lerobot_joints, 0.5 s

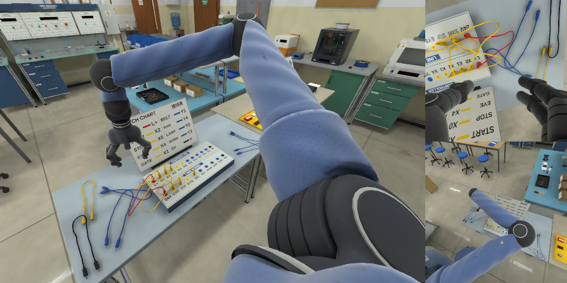R joints 111 41 -110 115 -73 3 94, 740 -194 245, 16 3 -99, 35 93 9, 80, tips 0 -52 176, 15 50 178, -15 50 178. Torso joints 729. Base. Head -44 38. Camera 119 -66 757, 56 -55 -62, -70 -71 0
{"j1.pos": 111.1, "j2.pos": 41.2, "j3.pos": -110.5, "j4.pos": 114.6, "j5.pos": -73.2, "j6.pos": 3.4, "j7.pos": 93.5, "grip.pos": 52, "thumb_x.pos": 0.0, "thumb_y.pos": -52.1, "thumb_z.pos": 176.3, "index_x.pos": 15.2, "index_y.pos": 50.3, "index_z.pos": 178.0, "middle_x.pos": -15.2, "middle_y.pos": 50.0, "middle_z.pos": 177.8, "t1.pos": 728.7, "forward.pos": 0.0, "left.pos": 0.0, "turn_left.pos": 0.0, "pan.pos": -44.5, "tilt.pos": 38.1}

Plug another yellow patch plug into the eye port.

{"j1.pos": 109.4, "j2.pos": 39.2, "j3.pos": -111.5, "j4.pos": 112.9, "j5.pos": -65.9, "j6.pos": 4.3, "j7.pos": 58.7, "grip.pos": 52, "thumb_x.pos": 0.0, "thumb_y.pos": -52.1, "thumb_z.pos": 176.2, "index_x.pos": 15.2, "index_y.pos": 50.4, "index_z.pos": 177.9, "middle_x.pos": -15.2, "middle_y.pos": 50.4, "middle_z.pos": 177.8, "t1.pos": 728.8, "forward.pos": 0.0, "left.pos": -0.1, "turn_left.pos": 0.0, "pan.pos": -44.4, "tilt.pos": 38.1}
